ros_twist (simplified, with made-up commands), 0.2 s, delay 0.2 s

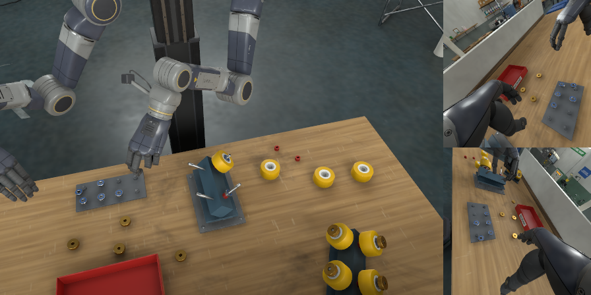R 389 -492 153, 0 0 -100, 71 70 0, 96, tips 15 -12 123, 21 106 124, 4 106 125, -13 107 122, -28 104 102. L 429 -178 176, -5 -16 -99, -81 58 -5, 35, tips 14 -22 124, 24 -72 125, 7 -72 125, -10 -40 66, -21 -39 60. Base. Camera 1010 -122 870, -63 16 -76, 25 97 0

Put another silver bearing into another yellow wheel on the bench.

right_twist: {linear: {x: 0.000, y: 0.000, z: 0.000}, angular: {x: 0.00, y: 0.00, z: 0.00}}
right_gripper: {position: 0.096}
right_thumb: {thumb_x: 0.000, thumb_y: 0.000, thumb_z: 0.000}
right_index: {index_x: 0.000, index_y: 0.000, index_z: 0.000}
right_middle: {middle_x: 0.000, middle_y: 0.000, middle_z: 0.000}
right_ring: {ring_x: 0.000, ring_y: 0.000, ring_z: 0.000}
right_little: {little_x: 0.000, little_y: 0.000, little_z: 0.000}
left_twist: {linear: {x: -0.042, y: -0.137, z: -0.152}, angular: {x: 0.28, y: -0.12, z: -0.28}}
left_gripper: {position: 0.036}
left_thumb: {thumb_x: 0.000, thumb_y: 0.000, thumb_z: 0.000}
left_index: {index_x: 0.000, index_y: 0.000, index_z: 0.000}
left_middle: {middle_x: 0.000, middle_y: 0.000, middle_z: 0.000}
left_ring: {ring_x: 0.000, ring_y: 0.000, ring_z: 0.000}
left_little: {little_x: 0.000, little_y: 0.000, little_z: 0.000}
cmd_vel: {linear: {x: 0.000, y: 0.000}, angular: {z: 0.00}}
